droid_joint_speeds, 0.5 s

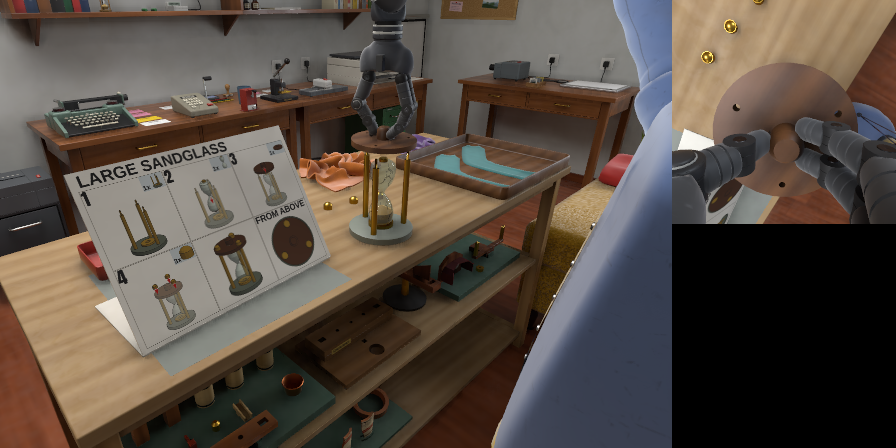R joints 147 34 -123 115 -74 42 -39, 634 -182 254, 0 0 -100, -92 -38 0, 20, tips 0 -23 176, 15 19 178, -15 21 178. Torso joints 438. Base. Camera 24 578 493, 63 -64 -44, -71 -70 -1

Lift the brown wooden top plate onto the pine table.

[0.04, 0.02, -0.04, 0.00, -0.01, 0.02, -0.05, 0.96, 0.000, 0.000, 0.000, 0.000, 0.000, 0.000, 0.000, 0.000, 0.000, 0.000, 0.000, 0.000, 0.000]
